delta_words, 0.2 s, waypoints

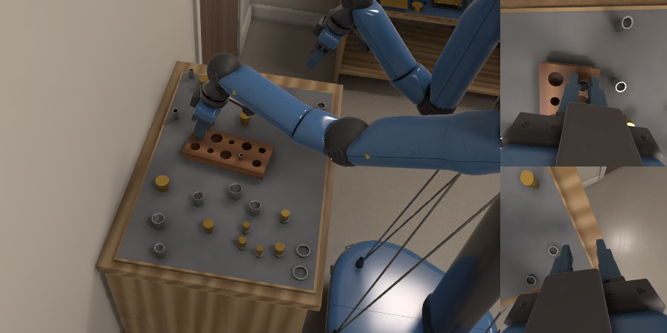R 208 956 1146, -31 94 13, 39 0 92, 40. L -82 1014 933, -25 96 11, 37 -1 93, 19. Base. Camera 1070, 3 78 63, 100 -4 0

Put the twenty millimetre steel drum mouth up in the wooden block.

R right 0 L down 2 tipnear 1 cw 3 tipright 1 close 10 B500500500
